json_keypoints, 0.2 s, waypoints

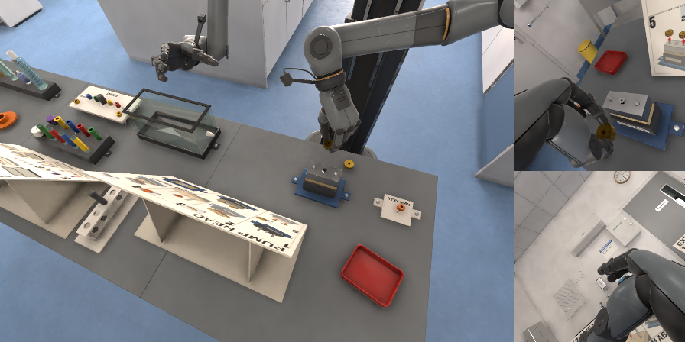R 473 -254 1077, 29 94 16, 84 -34 42, 96, tips 17 -13 122, 29 106 123, 6 107 125, -18 107 121. L 377 78 908, 0 1 -100, -46 -89 0, 10, tips 17 -28 123, 25 -63 125, 6 -45 63, -14 -43 57. Base. Camera 783 196 1420, -39 -37 -85, -58 81 -8
{"right": {"points": [437.3, -366.6, 1057.4, 423.8, -234.1, 1052.8, 521.5, -273.2, 1101.6], "thumb": [16.8, -12.6, 122.0], "index": [29.1, 106.0, 123.5], "middle": [5.6, 106.9, 124.6], "ring": [-18.0, 106.8, 121.1]}, "left": {"points": [377.9, 77.5, 1027.5, 370.5, 64.9, 907.5, 384.4, 91.7, 907.6], "thumb": [16.9, -27.6, 123.4], "index": [25.0, -63.2, 124.6], "middle": [5.6, -45.3, 63.1], "ring": [-13.6, -43.2, 56.7]}, "base": [0.0, 0.0, 0.000]}

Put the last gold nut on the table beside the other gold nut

{"right": {"points": [437.6, -366.7, 1057.2, 424.2, -234.2, 1052.6, 521.9, -273.4, 1101.3]}, "left": {"points": [350.0, 80.6, 984.1, 342.1, 74.5, 864.1, 356.4, 88.5, 864.1], "thumb": [20.5, -47.2, 117.4], "index": [23.0, -45.1, 117.6], "middle": [5.6, -44.4, 63.6], "ring": [-13.5, -42.8, 56.6]}, "base": [0.1, 0.3, 0.000]}
